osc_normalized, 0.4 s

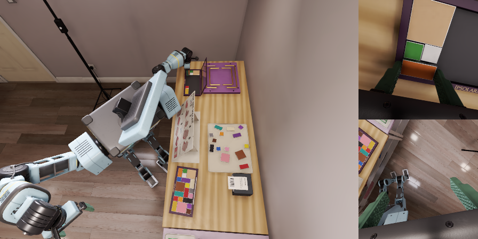R 358 -398 530, 0 0 -100, 0 -100 0, 110. L -232 735 27, 0 0 -100, 68 -73 0, 58. Base. Camera 690 -109 1310, -41 30 -86, 69 72 -7

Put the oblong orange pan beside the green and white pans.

[0.000, 0.000, 0.000, 0.000, 0.000, 0.000, -1.00, -0.005, -0.002, 0.000, 0.000, 0.000, 0.000, -0.34, 0.000, 0.000, 0.000]
